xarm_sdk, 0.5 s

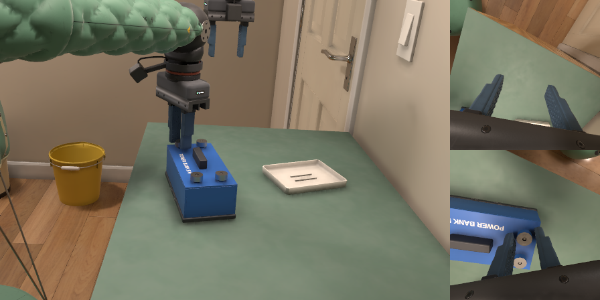R 611 -265 84, -1 0 -100, -54 84 0, 29. L 716 20 203, -1 0 -100, 98 20 -1, 60. Camera 598 -1126 416, 11 92 -38, 99 -9 7
right.set_servo_cartesian([610.6, -264.8, 84.3, 179.8, -0.3, -147.0])
right.set_gripper_position(222)
left.set_servo_cartesian([716.1, 19.6, 202.6, -179.7, -0.1, 101.4])
left.set_gripper_position(465)

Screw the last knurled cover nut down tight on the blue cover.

right.set_servo_cartesian([611.6, -265.3, 84.8, 179.7, -0.3, -146.9])
right.set_gripper_position(138)
left.set_servo_cartesian([716.5, 19.0, 202.5, -179.7, -0.1, 101.4])
